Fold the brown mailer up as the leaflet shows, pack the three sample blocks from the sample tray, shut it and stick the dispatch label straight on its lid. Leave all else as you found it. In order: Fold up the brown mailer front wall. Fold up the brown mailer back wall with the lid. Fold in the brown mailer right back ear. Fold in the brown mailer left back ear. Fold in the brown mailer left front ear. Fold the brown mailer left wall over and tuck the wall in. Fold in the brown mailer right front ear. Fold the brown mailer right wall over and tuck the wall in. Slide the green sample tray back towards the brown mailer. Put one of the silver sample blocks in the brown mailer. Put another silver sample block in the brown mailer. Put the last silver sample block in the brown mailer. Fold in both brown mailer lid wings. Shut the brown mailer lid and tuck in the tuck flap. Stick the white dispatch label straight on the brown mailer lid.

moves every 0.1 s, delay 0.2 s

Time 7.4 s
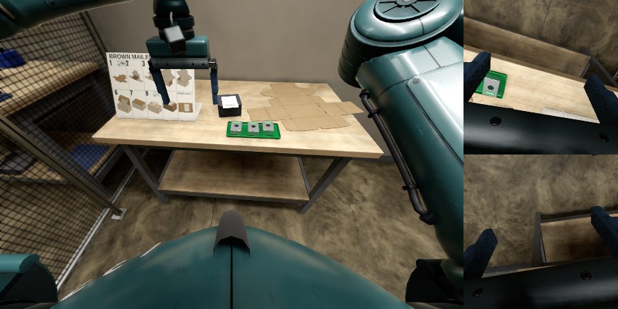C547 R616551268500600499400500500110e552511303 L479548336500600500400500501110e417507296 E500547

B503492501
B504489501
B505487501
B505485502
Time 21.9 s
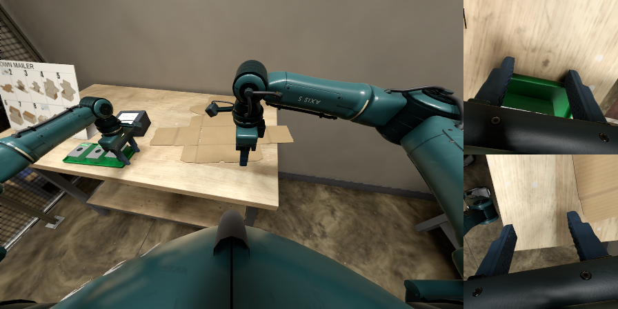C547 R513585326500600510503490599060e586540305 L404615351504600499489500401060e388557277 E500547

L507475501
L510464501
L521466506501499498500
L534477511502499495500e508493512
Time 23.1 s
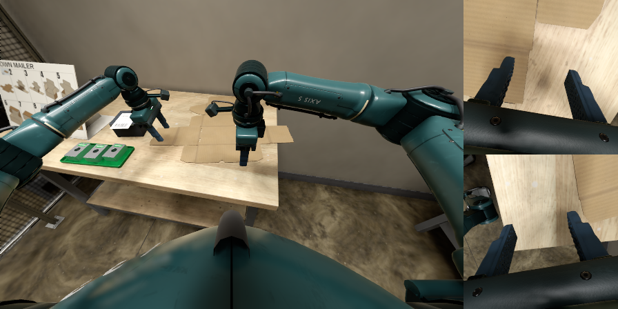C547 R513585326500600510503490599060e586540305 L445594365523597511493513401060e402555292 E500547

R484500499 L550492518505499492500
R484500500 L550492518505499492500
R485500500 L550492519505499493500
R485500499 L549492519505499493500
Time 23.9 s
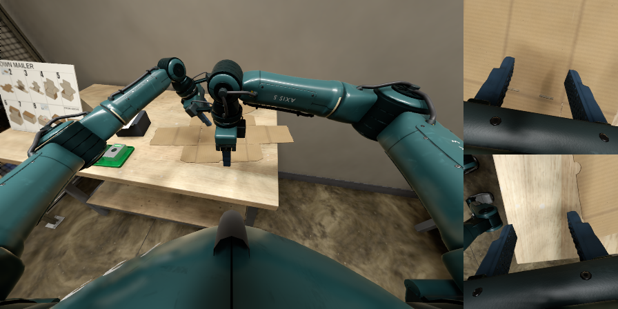C547 R500585326500600509503491599060e574539308 L488587381542587525501527404060e427555305 E500547

hold
hold
R499503497502500501500 L503512500500500500460e500502499
R498506494503499503500 L506524500501500500460
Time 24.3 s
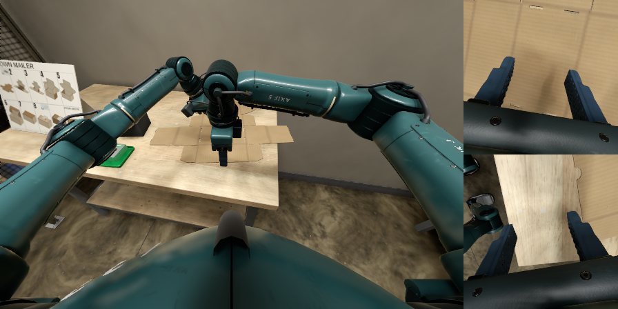C547 R500585326500600510503490599060e573539308 L490586382543586526502528404060e429555305 E500547

R498508493503499503500 L507528500501500500460
R498508493503499503500 L508528500500500500460
R497508492504499503500 L508527501500500500463
R498507492504499504500 L507528500
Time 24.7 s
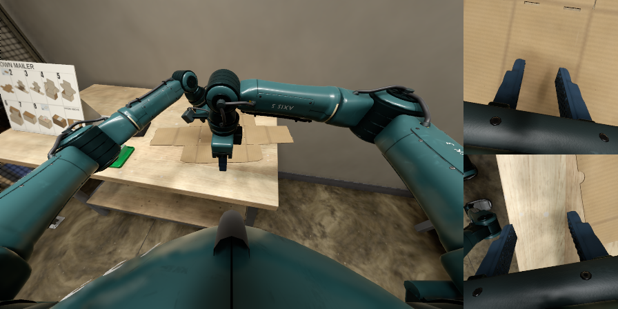C547 R499588323496599514502486599060e576541308 L493598382543586526502528404028e431560304 E500547

R498507492503499504500 L507527500501500500500
R498508493503499503500 L507526500
R497508493504499503500 L504522500
R497507493504499503500 L501517500
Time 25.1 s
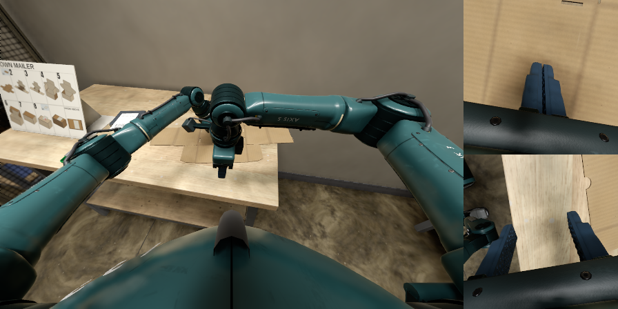C547 R497591319490598520501480598060e578544307 L497610383543586527502529404000e434565303 E500547

R498507492503499503500 L501513500
R498507492503499503500 L500511500
R497507493504499504500 L499508498499500501500
R498508494504499504500 L499508494496500501500
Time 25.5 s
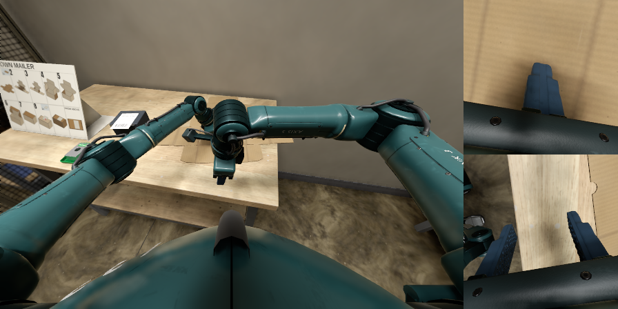C547 R497594317486596524501476597060e579546307 L497614383543586527502529404000e436567303 E500547

R498508494503499503500 L497508482491500501500
R497507493503499503500 L495509470486501500500e488502497
R497507492503499503500 L493509463484501501500
R498508493503499503500 L492509461483501501500
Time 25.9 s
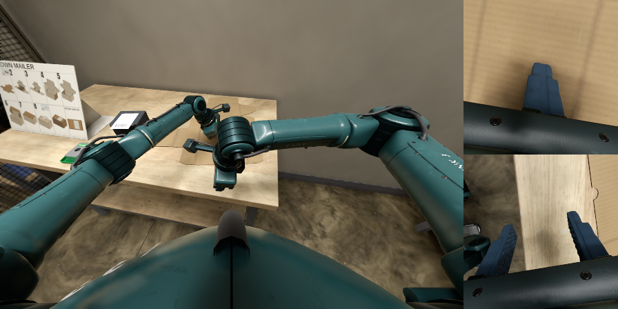C547 R495598313480593530501470595060e581549306 L496614377544588519502520402000e433567302 E500547

R498508493504499503500 L493509459483501501500
R498507493504499504500 L492509459483501501500
R498507493503499504500 L492509459482501501500
R497507493503499503500 L493508459482501501500
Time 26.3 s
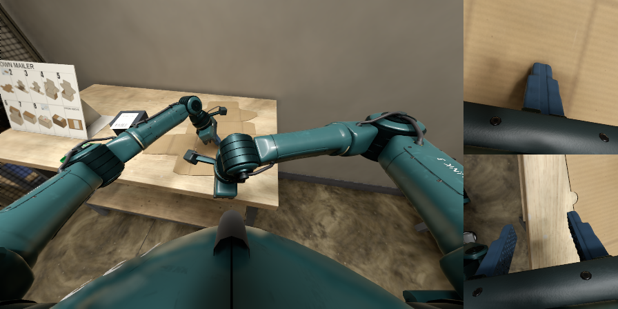C547 R494601310474590535501464593060e582552305 L493614362544590499501499400000e427569300 E500547

R497507493504499503500 L493508459483502501500
R497507493504499503500 L493508459483502501500
R498507493503499503500 L492508458482502501500
R498507493503499503500 L492507458482501501500e489507492
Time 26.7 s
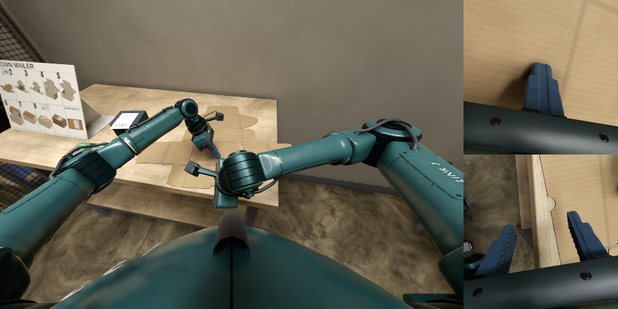C547 R493604306469587539501459591060e583555304 L491614347544587479499477403000e423571298 E500547

R498507493504500503500 L493507459483501501500
R498507493503500503500 L493506462484501501500
R498504496502499502500 L495506474489501501500
L499507487
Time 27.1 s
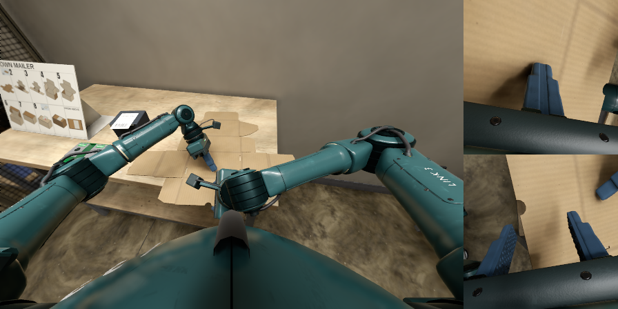C547 R492606303466584543502455589060e583558304 L488614333544581462498458409000e419573295 E500547

hold
hold
hold
R500504499 L500499496
R500508498 L498493499
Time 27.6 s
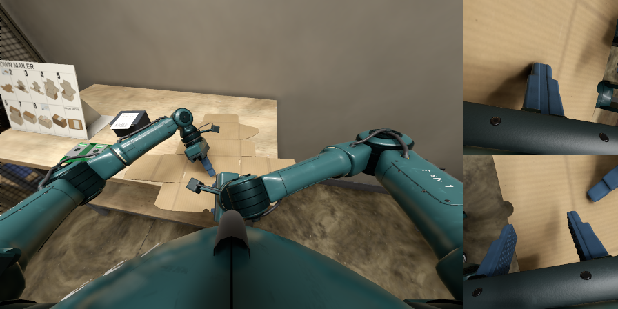C547 R492607303464583543502454589060e583560303 L488614329543579457498453412000e418575294 E500547

R499509497500501500500 L491493517499501501500
R499509497 L484496536
R500510498 L481501545500501500500
R500509498 L481503542
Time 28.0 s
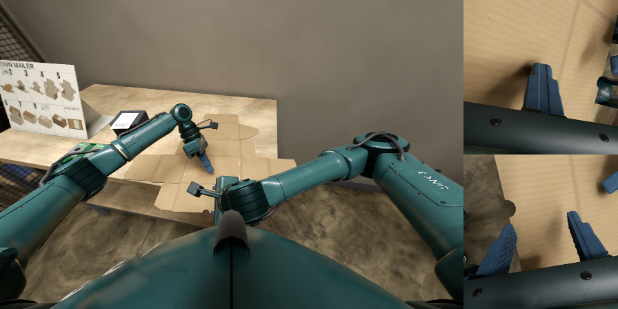C547 R492610302465583544503454589060e582562303 L484612336542579455497452413000e421571297 E500547

R499509497 L488508527
R499509498 L495514510
R500506504500501500500e501500500 L499513502
R500501511e503496501 L499511501
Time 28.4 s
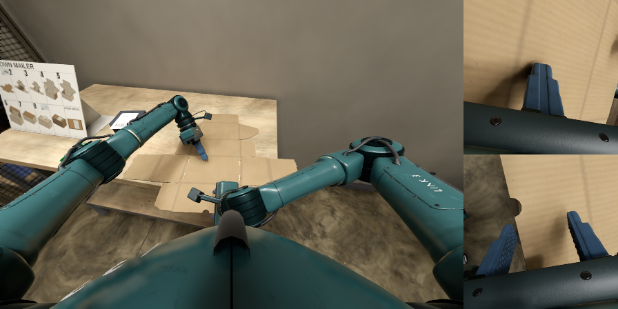C547 R491614301465583544503454589060e582564302 L479614347542578454496451413000e430566302 E500547

R500494513e505491503
R500487511 L498511501
R500481512502500500500
R500478513504500500500 L499511499
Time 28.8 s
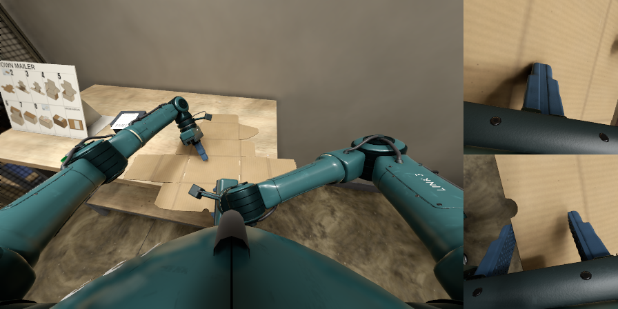C547 R491613304465583543503455589062e582563303 L479614348543578455496452413000e431566303 E500547

R499475515505501501500
R499475517505501501500
R499477521
R499479525
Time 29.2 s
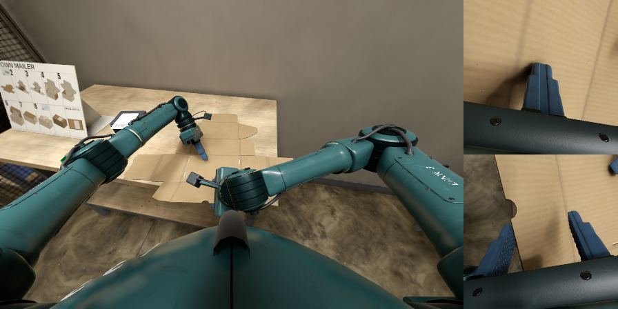C547 R491602308464581546503452587061e583556305 L479614349543579455496452412000e431566303 E500547

R500484529
R502490532
R504495534
R505498537
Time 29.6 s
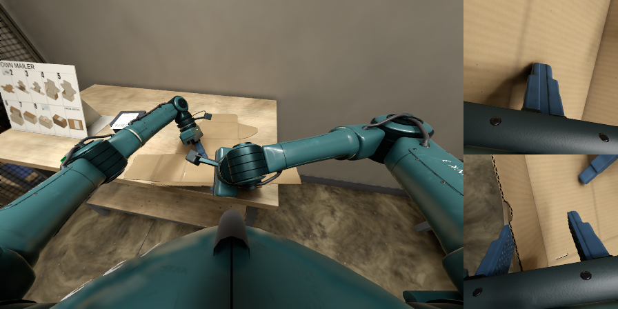C547 R491596316464581547503451587061e585552305 L479614349543579455496452412000e431566303 E500547

R503500538e506494499
R503503538e502494500
R502509535
R502515533
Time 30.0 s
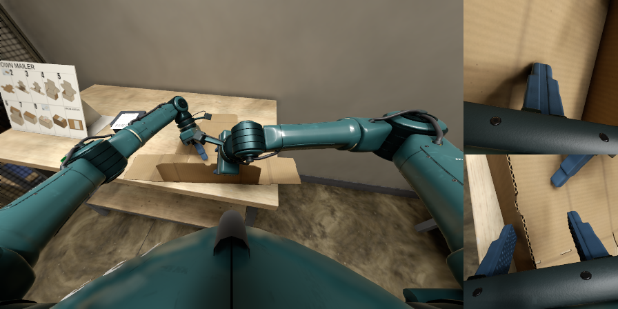C547 R493595331465581547503450587060e588549304 L479614349543579455496452412000e431566303 E500547

R501521529
R501524525501501501500
R501518517
R499502502500500500500 L499502502500500500510
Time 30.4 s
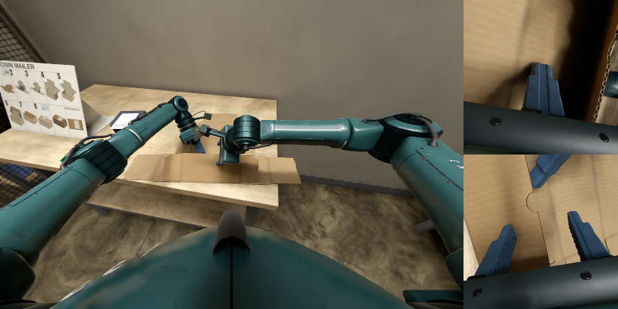C547 R493601344464581547503451587061e587552305 L478614349543579456496453412000e431566303 E500547

L501503502500500500505
hold
R500504501
R500503500500500500500
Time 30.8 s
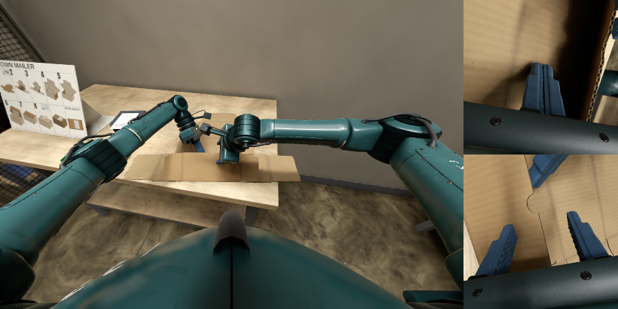C547 R493601343464581547503451587060e587551304 L478614349542579455496452412000e431566303 E500547

hold
L501506500500499500500
L501509500500498500500
R502506504 L501510500499498500500
R504509509501499499500
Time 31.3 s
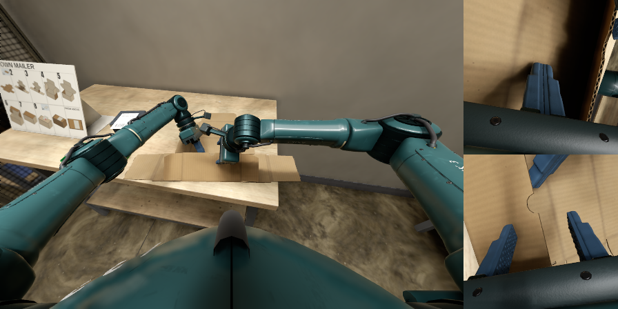C547 R493601344464581547503451587060e587551304 L478614349543579456497452412000e431566303 E500547

R505512512 L500509500500499501500
R505515512
R504516510
hold
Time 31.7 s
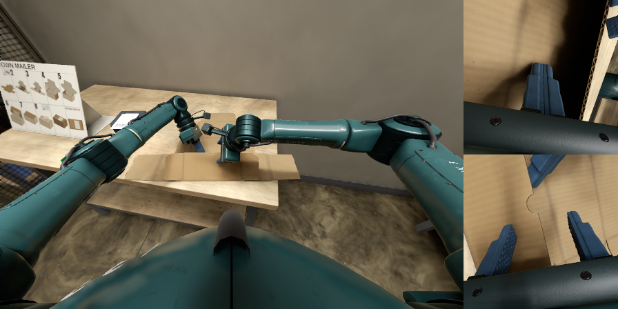C547 R494602346462580546502451587060e588552304 L478614350544579457498453412000e431566303 E500547

R507501502
R511482492
R513465483 L500509498
R511456477
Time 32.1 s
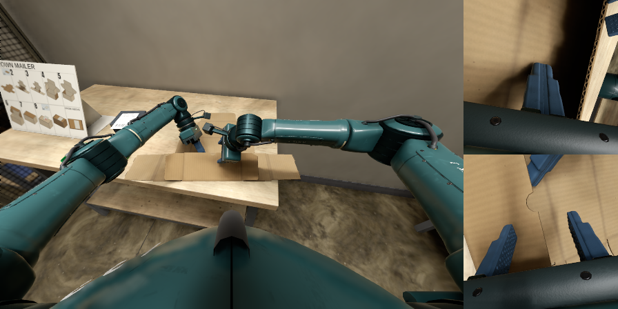C547 R496599344464581546502451587060e590551303 L478614349544579456498452412000e431566302 E500547

R510459479500501499500e513476497 L501510498505500500500
R511467485498503500500e510478497 L501511497512500500500
R510480494495508500500 L501511497517500500500
R510494504493512501500 L501511496519500500500
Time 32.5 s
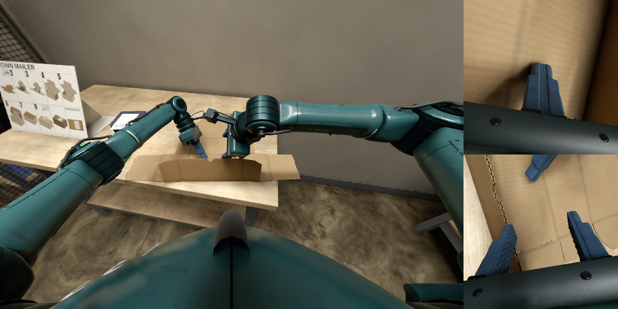C547 R500585336464581547503451587060e594544302 L478615349544581461498457410000e429567302 E500547

R509501510492515501500 L501511496519500500500
R510504511492516501500 L501511496518500500500
R509504511492516501500 L501511496518500500500
R510505511491516502500 L501510496518500500500
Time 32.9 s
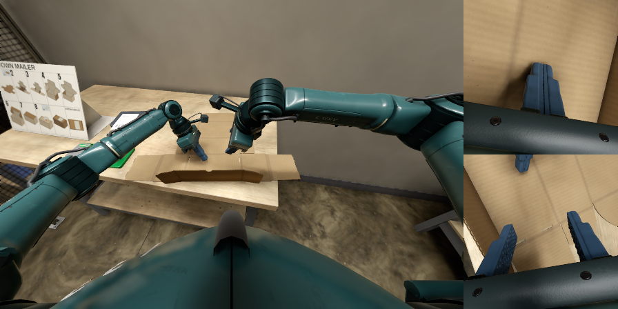C547 R505582338473585545524461589060e594541302 L478615349544589489499488401000e413572293 E500547

R510504511491516502500 L501510496518500500500
R510504511492516501500 L501510495518500500500
R509504511492516501500 L501510495517501500500
R509504511491516501500 L501510495517501500500
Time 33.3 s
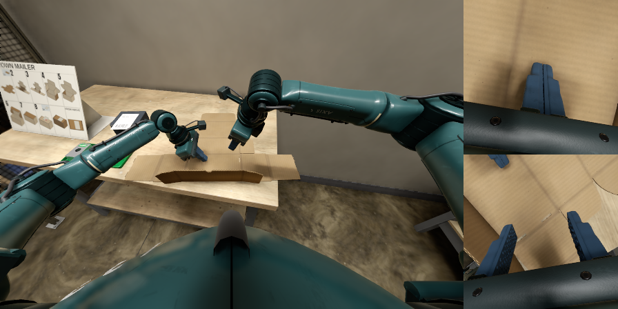C547 R509583343481590539546473585060e593541303 L478615349545588516500518402000e403574285 E500547

R509504510491516502500 L501510495517500500500
R509504510492516502500 L501510495517500500500e487506483
R510504511492516501500 L502509495512501501500
R509504511492516501500 L501509495504501501500
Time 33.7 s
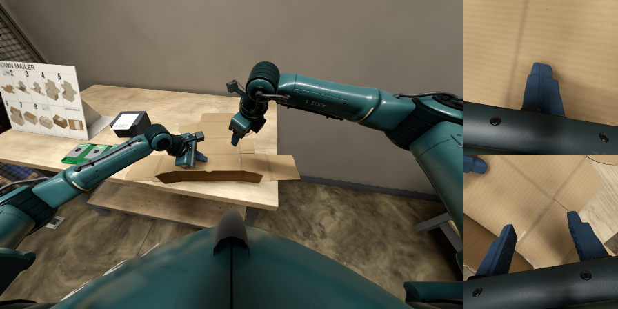C547 R513584347487594531566485573060e591542304 L478615348545580541500546411000e397576277 E500547

R509504510492516501500
R508504510492516501500
R508504510491516502500
R509504510491516502500
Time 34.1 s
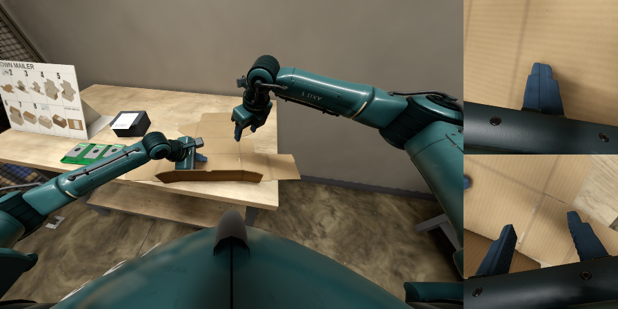C547 R517585351491597524581493558060e589542304 L478614348544577545499551414000e396576275 E500547

R509503510492516501500
R508503510492516501500
R508503510492516502500
R508503510492516502500
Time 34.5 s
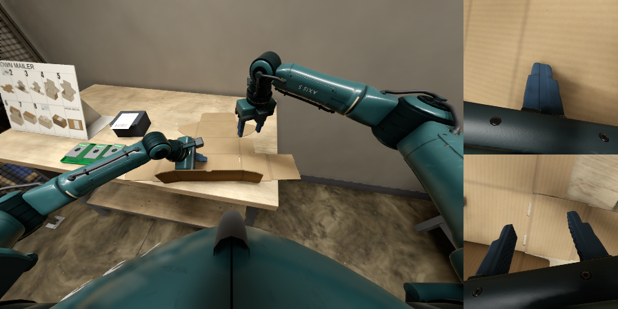C547 R521587355493599513593502537060e587543305 L478614348545577545499551414000e396576275 E500547

R508503510492516501500
R508504510492516501500
R506503508494511501500
R502501503497505501500
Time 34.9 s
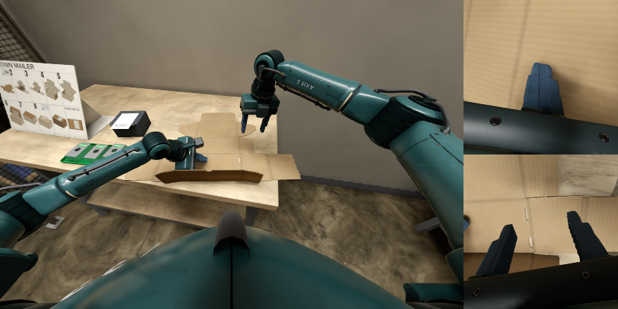C547 R525588360492600502599508509060e583543306 L478614348545577545499551414000e396576275 E500547

R500500501
hold
hold
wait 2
R501501501
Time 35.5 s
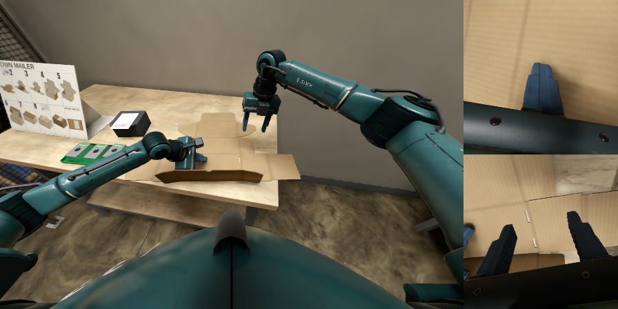C547 R525588360491600499599509505060e582543306 L478615348545577545499551414000e396576275 E500547

hold
R500501501
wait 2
R499522503 L501510496
R498543505500499500500 L501511496
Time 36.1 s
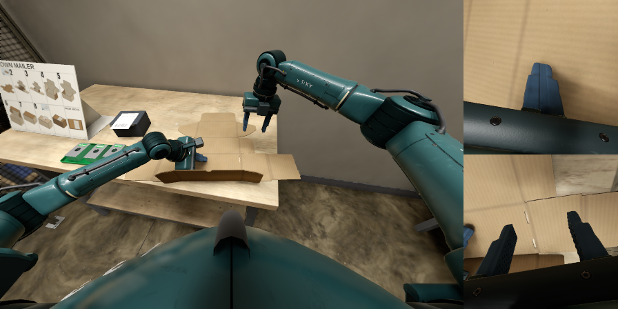C547 R526589360491600499599509505060e582543306 L478615348545577545499551414000e396576275 E500547

R498552506 L501512496
R498549506500499500500 L501513496
R499539504
R499529503
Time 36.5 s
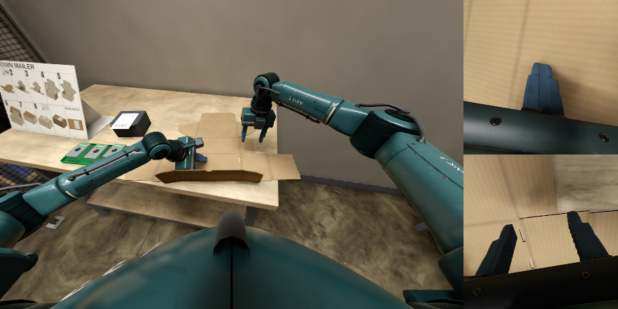C547 R525608363491600499599509506060e579552306 L478615348545577545499551414000e396577275 E500547

R499519502
R499513501
R500508501
hold
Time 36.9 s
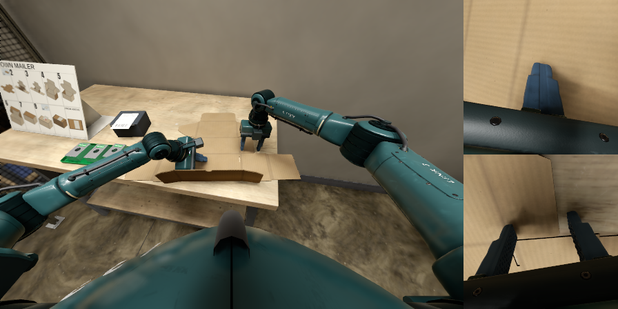C547 R525616364491600499599509507060e577556306 L478615348545577546499551414000e396577276 E500547

hold
R499506501
R497505501
R495505501
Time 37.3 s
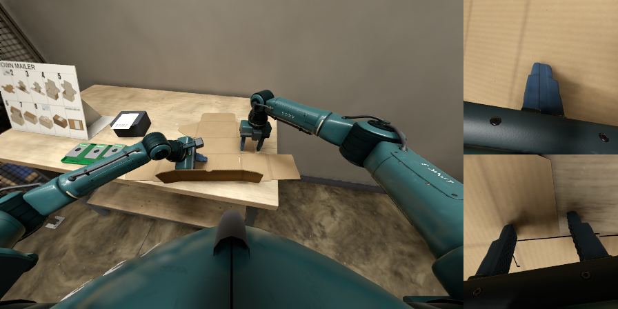C547 R525616364492600500599508506060e577556306 L478615348545577546499551414000e396577276 E500547

R492505501
R489505501
R487504501501499502500
R489502500507499503500
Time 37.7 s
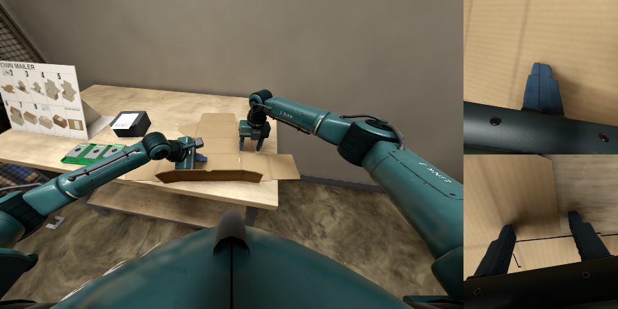C547 R523616364493600500600507506062e575556307 L478615348545577546499551414000e395577276 E500547

R493500500514500503500
R495497500518501503500
R495494500517502503500
R494490500515504503500
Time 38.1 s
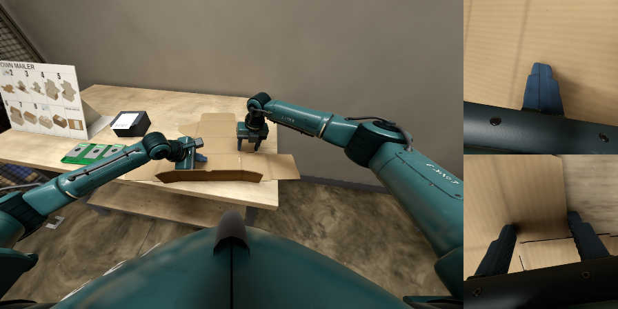C547 R522616364492598518600507506061e582556305 L478615348545577545499551414000e395577275 E500547

R492488500511505503500
R490486500506504503500
R490485500502503505500
R499489502498501510500
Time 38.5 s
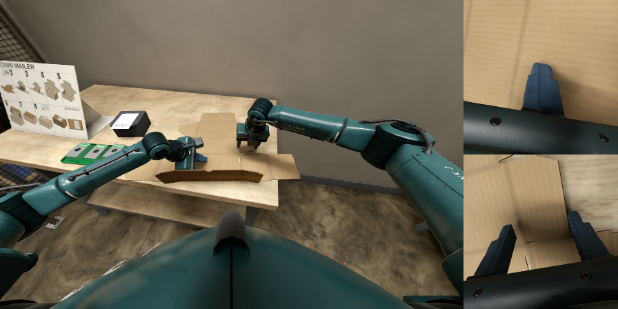C547 R521612364492593535600508502062e587555303 L478615348545577545499551414000e395577275 E500547

R510495503495499514500
R514505506494499515500
R509513507494499516500
R500512506495498516500
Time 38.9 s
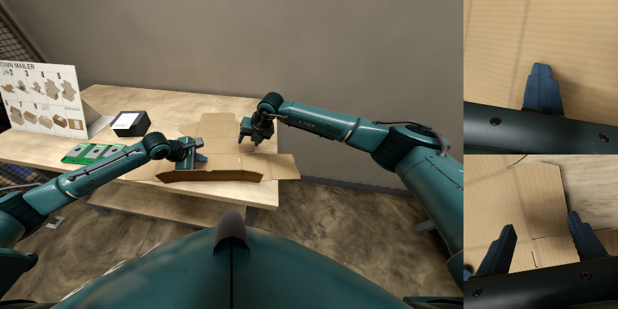C547 R523609365476592530597525500060e594557300 L478615348545577545499551414000e396577275 E500547

R493505505495498515500
R490497503494498514500
R490492502493497514500
R489488500492495515500
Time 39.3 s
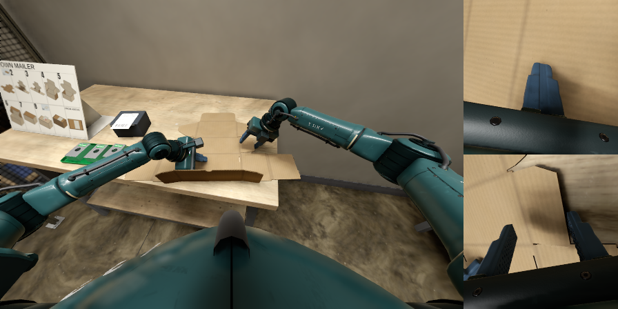C547 R522611367455587521589546500061e595562298 L478615348545577545499551414000e396577275 E500547

R489487499491493515500
R490489498492493514500
R490492497493493513500
R493496497495495508500
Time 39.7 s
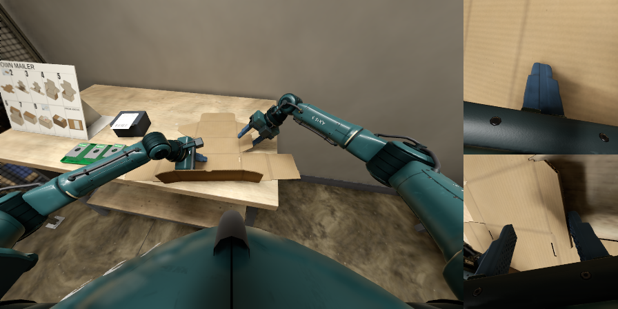C547 R518607366438578508579562500060e593564298 L478615348545577545499551414000e396577275 E500547

hold
R499500501499500501500
hold
hold
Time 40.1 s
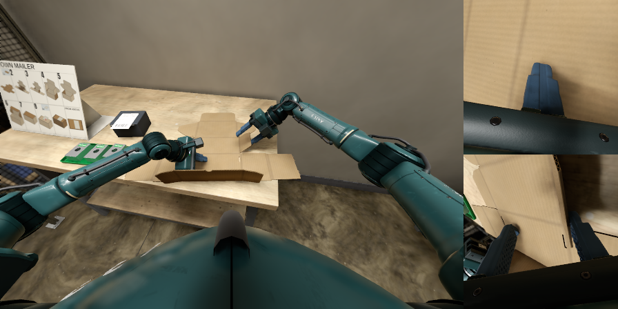C547 R516605365431572500572569500060e590565299 L478615348545577545499551414000e396577275 E500547

hold
hold
hold
R501502501
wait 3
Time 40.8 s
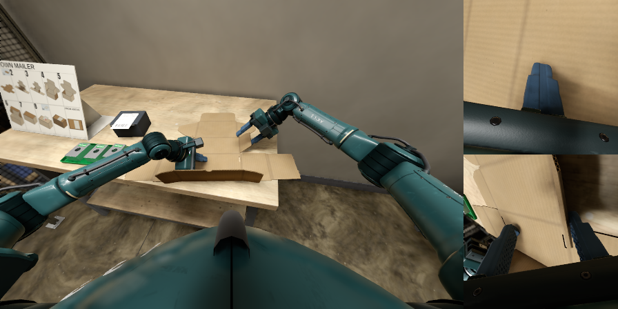C547 R516605365431572500572569500060e590566299 L478615348545577545499551414000e396577275 E500547

R500505501500500499460
R501509500500500499460
R501510499499500500460
R501509500499499501460
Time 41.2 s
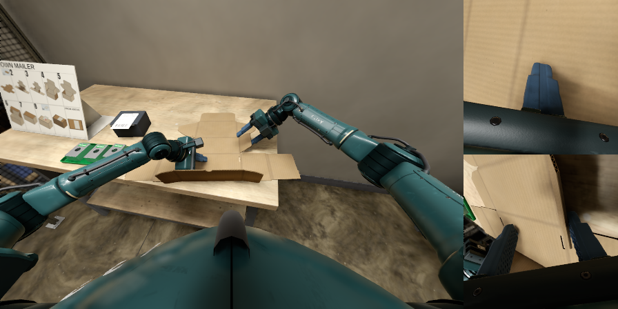C547 R517606365431573500573569500053e590566299 L478615348545577545499551414000e396577275 E500547

R501509500499499500460
R499511500
R497511499500499500500
R496510499
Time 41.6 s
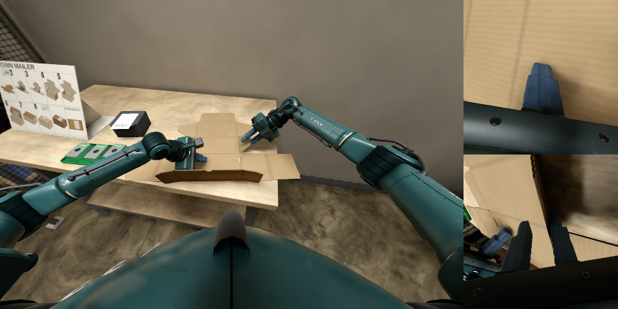C547 R518610365431573499573569500013e589567299 L478615348545577546499551414000e395577276 E500547

R498508499
R495508499501499501500
R496507498508498502500
R496505496517497503500
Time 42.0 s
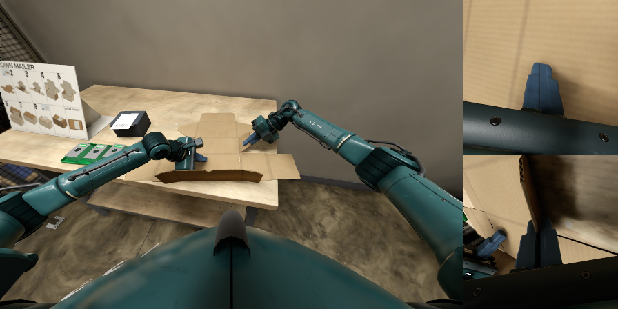C547 R519612365431572499572569502002e589568298 L478615348545577546499551414000e395577276 E500547

R496504495521497502500
R496504495522496502500
R496505495522495501500
R496505495522494501500
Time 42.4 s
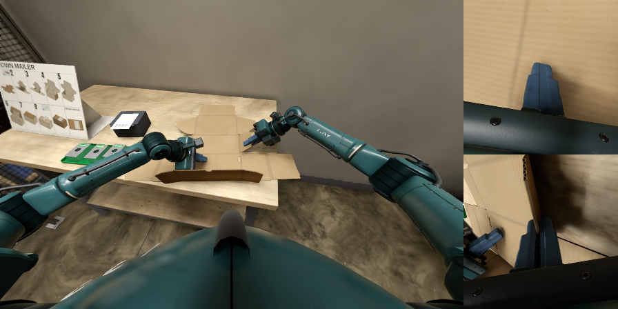C547 R519611364427567516569569524003e598572291 L478615348545577546499551414000e395577276 E500547

R496505494522494500500
R496505494522494500500
R496506494522494499500
R496506493522494498500e509507487
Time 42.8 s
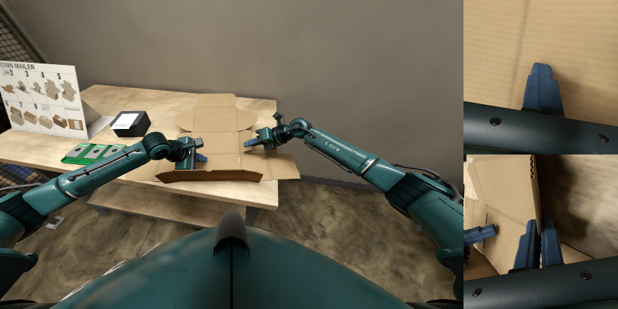C547 R519610362424557531565559549005e605576284 L478615348545577546499551414000e395577276 E500547

R497507493522494497500
R497508493522494497500
R497508494521493497500
R497509494521493497500
